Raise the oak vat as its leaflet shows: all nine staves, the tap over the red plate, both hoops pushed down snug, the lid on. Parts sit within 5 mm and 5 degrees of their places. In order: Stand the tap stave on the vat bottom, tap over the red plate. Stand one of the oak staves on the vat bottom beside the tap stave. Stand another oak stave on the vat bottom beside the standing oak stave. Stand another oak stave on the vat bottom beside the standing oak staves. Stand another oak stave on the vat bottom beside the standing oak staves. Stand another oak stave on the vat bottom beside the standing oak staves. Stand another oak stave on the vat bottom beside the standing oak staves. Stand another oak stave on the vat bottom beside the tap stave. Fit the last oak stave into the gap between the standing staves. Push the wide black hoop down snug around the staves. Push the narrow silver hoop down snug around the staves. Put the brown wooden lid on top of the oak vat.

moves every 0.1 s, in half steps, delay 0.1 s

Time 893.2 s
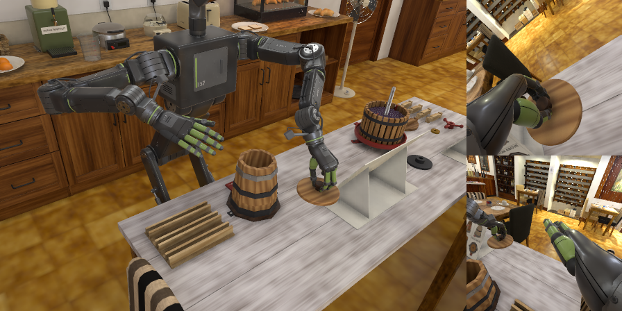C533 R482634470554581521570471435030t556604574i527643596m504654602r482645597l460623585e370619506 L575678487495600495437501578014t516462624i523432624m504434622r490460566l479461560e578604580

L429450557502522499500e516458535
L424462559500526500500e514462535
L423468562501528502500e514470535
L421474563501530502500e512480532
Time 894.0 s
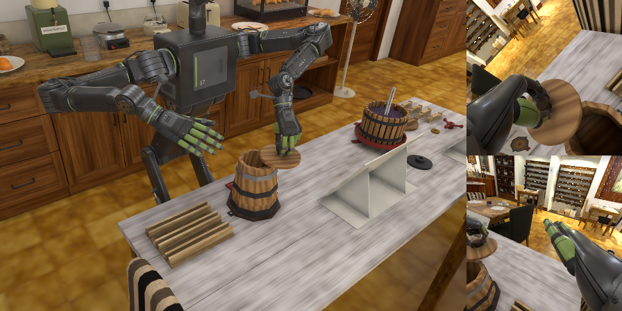C533 R482634470554581521570471435030t556604574i527643596m504654602r482645597l460623585e370618506 L544662510493600498470500595014t516462624i523432624m504434622r490460566l479461560e583589594

L438490552501522502500e502492508
L454512539501516502500e501506497
L471530524501510502500e499520487
L487534515e502524490
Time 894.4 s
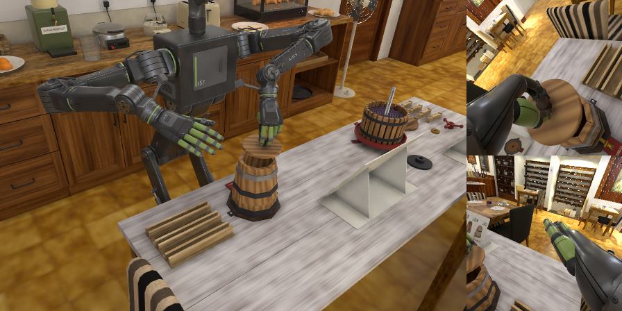C533 R482634470554581521570471435030t556604574i527643596m504654602r482645597l460623585e370618506 L530661521493600499485500599014t516462624i523432624m504434622r490460566l479461560e584588596

L499526507e501520493
L502512504
L502502504
hold
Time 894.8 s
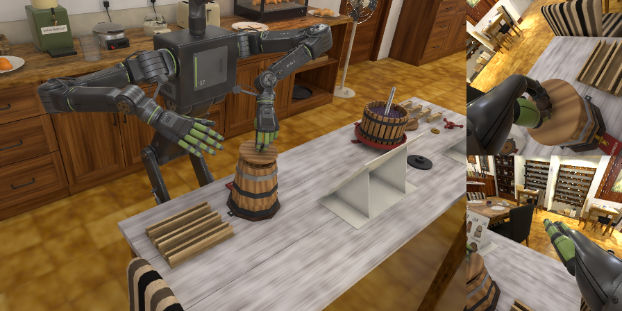C533 R482634470554581521570471435030t556604574i527643596m504654602r482645597l460623585e370618506 L529667522493600499487500599014t516462624i523432624m504434622r490460566l479461560e584592595

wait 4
L501498502
hold
hold
hold
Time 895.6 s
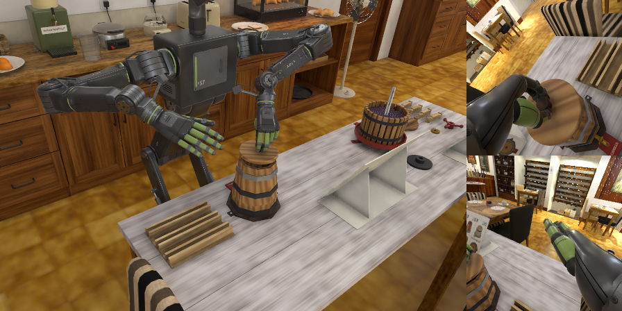C533 R482634470554581521570471435030t556604574i527643596m504654602r482645597l460623585e370618506 L529667522493600499487500599014t516462624i523432624m504434622r490460566l479461560e584592595

L501498502499500498500
L500504504498500496500
L498508505
L498510505497500499500
L500508504497500497500
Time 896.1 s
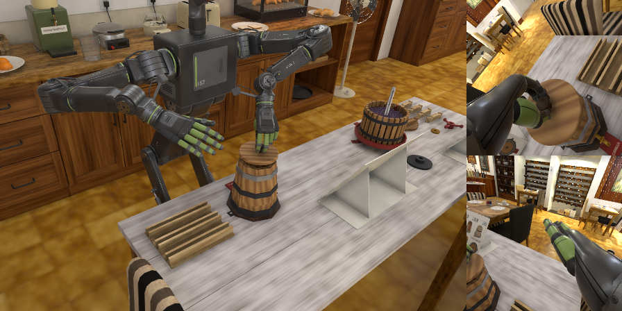C533 R482634470554581521570471435030t556604574i527643596m504654602r482645597l460623585e370618506 L529668522494600499487500599014t516462624i523432624m504434622r490460566l479461560e584593594

L500508504
L497508503
L498508501
L499508503
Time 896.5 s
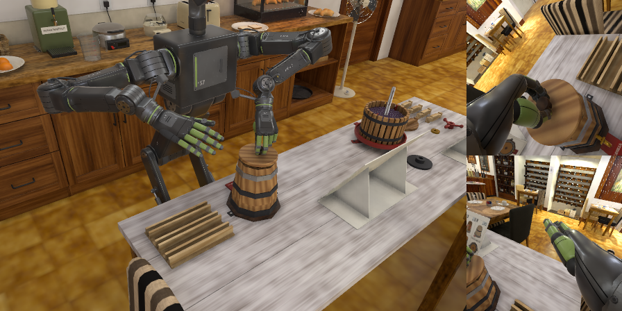C533 R482634470554581521570471435030t556604574i527643596m504654602r482645597l460623585e370618506 L529671522495600498487502599014t516462624i523432624m504434622r490460566l479461560e584595593

L499510503
L500510504497500499500
L500508504
L500506504
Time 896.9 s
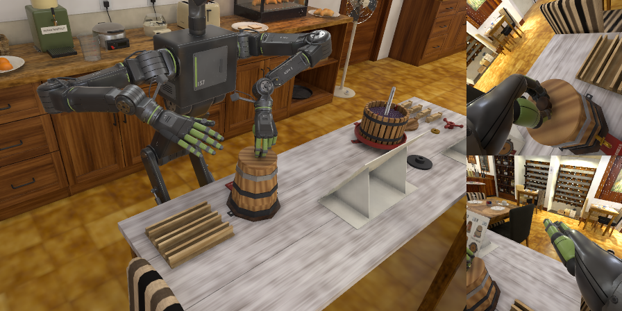C533 R482634470554581521570471435030t556604574i527643596m504654602r482645597l460623585e370618506 L529673522496600497487502599014t516462624i523432624m504434622r490460566l479461560e584598593

L501496502
hold
L501498502m501506498
hold
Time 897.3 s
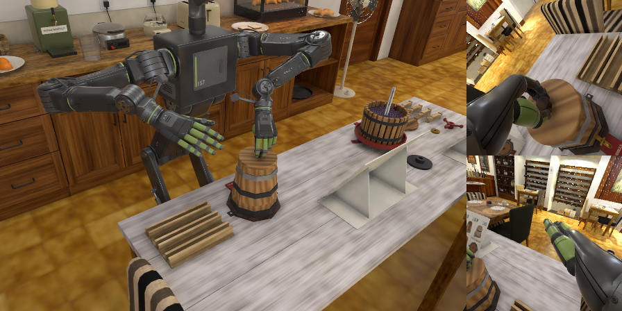C533 R482634470554581521570471435030t556604574i527643596m504654602r482645597l460623585e370618506 L529673522496600497487503599014t516462624i523432625m504433622r490460566l479461560e585598593

Li499507498
Lt500488496
hold
L499498503500500500500
L499500503
L499504503
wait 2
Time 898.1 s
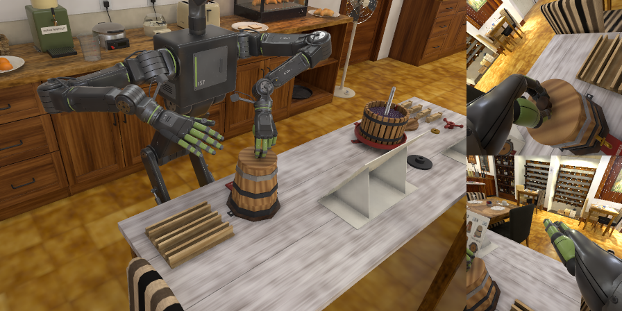C533 R482634470554581521570471435030t556604574i527643596m504654602r482645597l460623585e370618506 L529674522496600497487503599014t516461624i523431624m504433622r490460566l479461560e585598593

L497506503t500489496i499507498m501506498
Lt500495498i500503499m500503499
L498504505t500501500i500499500m500499500
Lt500503500i500497500m500497500
Lt500505500i500496500m500496500
Lt500523501i500486500m500486501
Lt500534501i500484501m501480502
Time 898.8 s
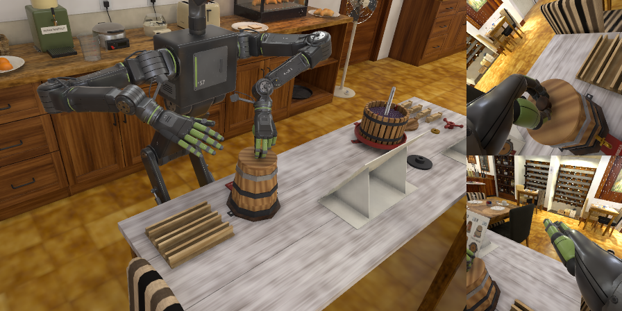C533 R482634470554581521570471435030t556604574i527643596m504654602r482645597l460623585e370618506 L528674522496600497487503599019t516462623i523428624m504430623r490460566l479461560e585598593

L500502504t500536500i500491501m502487502
Lt499530498i500499500m502498501
Lt499520498
Lt499508499m501501500
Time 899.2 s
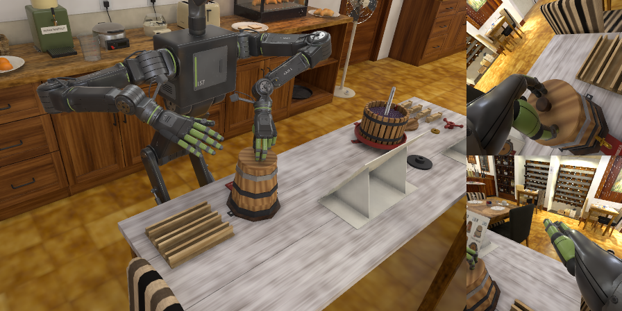C533 R481634470554581521570471435030t556604574i527643596m504654602r482645597l460623585e370618506 L528674522496600497487503599070t516498623i523415625m506413625r490460566l479461560e584598592

Lt500489502i500502500m500503500r500500499l500500499
Lt500477502i500506500m500506499r500500497l500500497
Lt501472501i500508500m500509499l501500497
Lt501475500i500507500m500507499r500500497l501499497
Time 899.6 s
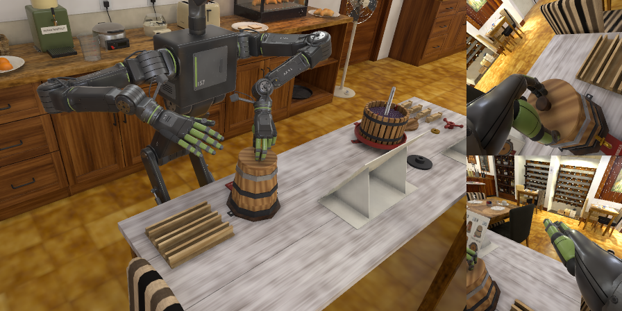C533 R482634470554581521570471435030t556604574i527643596m504654602r482645597l460623585e370618506 L528674522496600497487503599068t515500624i523418625m506416625r490460565l478461558e584598593

Lt500499500i501495500m500496501r500500499l501500500
L503502501r500500502l500501503
L502500504t500509500i500493500r500500502l500501503
L501498506t499508500r500500502
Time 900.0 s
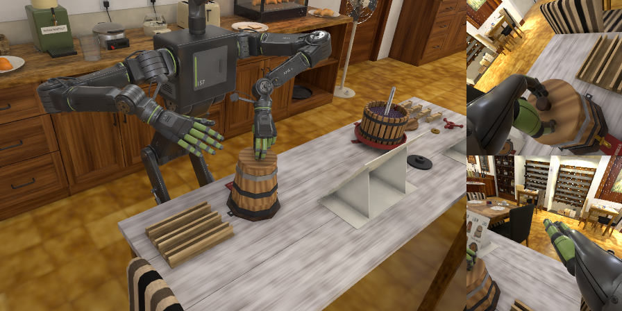C533 R482634470554581521570471435030t556604574i527643596m504654602r482645597l460623585e371618506 L528673522496600497487502599053t516486624i524418625m506417625r490460563l479461557e584598592

Lt499507500r500500502l500500501
hold
Lt500499500
Lt500497500
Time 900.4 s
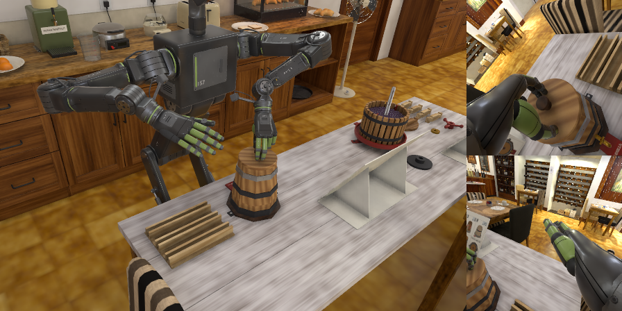C533 R482634470554581521570471435030t556604574i527643596m504654602r482645597l460623585e370618506 L528673523496600497487503599064t515494624i523416625m506416625r490460566l479461560e585598593

hold
L499488503t500497500
L500472504t501497500
L503452512t500499500
L507434521e501448530
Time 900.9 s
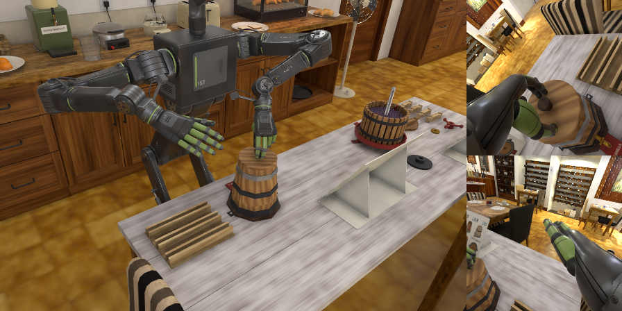C533 R482634470554581521570471435030t556604574i527643596m504654602r482645597l460623585e370618506 L528671523496600497487503599060t515491624i523416625m506416625r490460566l479461560e585596593

L514426540
L521430561
L525440574
L523444575
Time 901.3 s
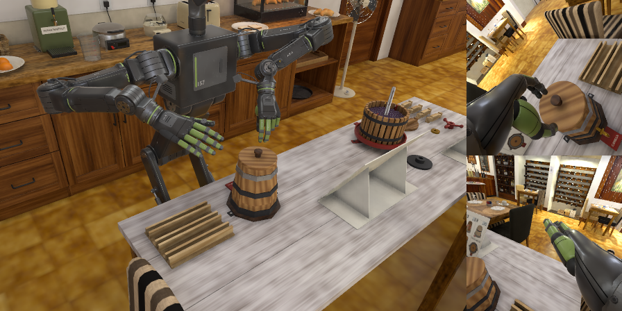C533 R481634470554581521570471435030t556604574i527643596m504654602r482645597l460623585e370618506 L531657530496600496487503599060t515490624i523416625m506415625r490460566l479461560e586586605

L520450568
L517458556e499478575
L512468541
L508478527
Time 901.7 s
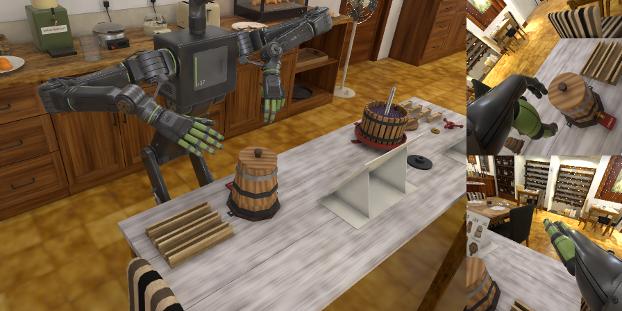C533 R482634470554581521570471435030t556604574i527643596m504654602r482645597l460623585e370618506 L536646544496600496487503599060t515490624i523416625m506415625r490460566l479461560e588581624

L505488515
hold
L502498504
hold
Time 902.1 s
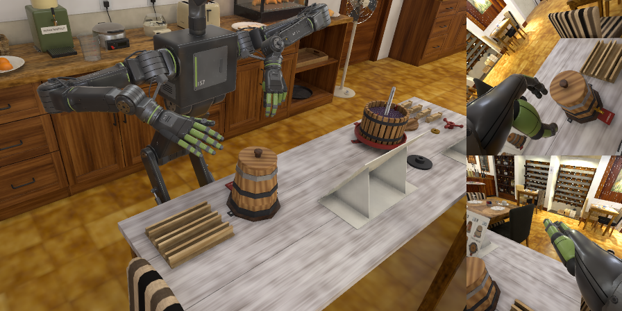C533 R482634470554581521570471435030t556604574i527643596m504654602r482645597l460623585e371618506 L537643548496600497487503599060t515490624i523416625m506415625r490460566l479461560e588580629

hold
hold
hold
hold
